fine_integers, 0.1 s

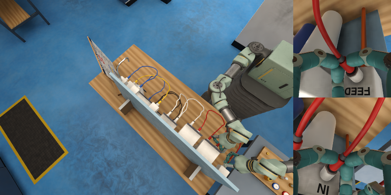R 611 2 305, 19 7 -98, -2 100 6, 8, tips 0 -14 133, 9 7 132, -3 9 131. L 664 92 306, 22 -30 -93, 4 95 -30, 8, tips 0 15 133, 10 -7 132, -2 -9 131. Base. Camera 905 -279 1301, -20 -26 -94, -69 73 -5
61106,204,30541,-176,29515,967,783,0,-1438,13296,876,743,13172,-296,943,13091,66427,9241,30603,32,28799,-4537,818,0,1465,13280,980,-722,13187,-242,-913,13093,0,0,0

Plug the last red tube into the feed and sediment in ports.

62068,139,30514,-199,29090,909,0,0,175,12272,-658,-341,11769,665,-431,11782,67309,9278,30575,-107,28266,-4485,0,0,-140,12280,-566,341,11781,697,460,11790,0,0,0
